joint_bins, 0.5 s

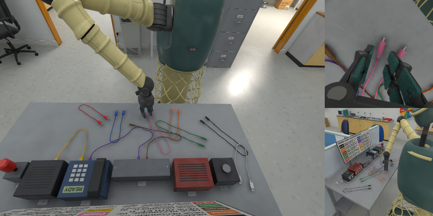R joints 125 43 16 138 -110 -40 -119, 455 -272 863, 0 -1 -100, -45 89 0, 30. Torso joints 730. Base. Camera 1024 -234 1593, -64 7 -77, 3 100 6

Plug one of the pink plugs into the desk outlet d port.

116 127 129 124 115 130 136 68 128 128 128 128
